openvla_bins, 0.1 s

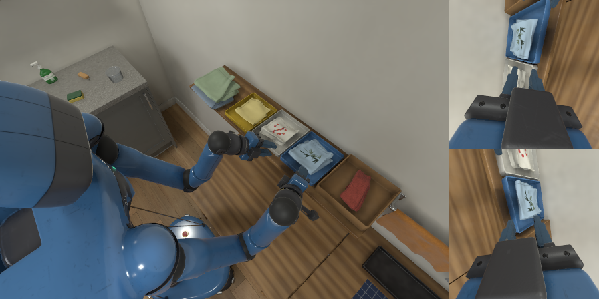R 258 90 767, 46 -33 83, 40 -76 -52, 41. L 171 -2 834, 85 9 52, -40 76 52, 27. Base. Camera 1138, -9 -54 -84

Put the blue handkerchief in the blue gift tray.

121 124 131 129 129 125 133 119 123 131 130 129 126 128 128 128 128
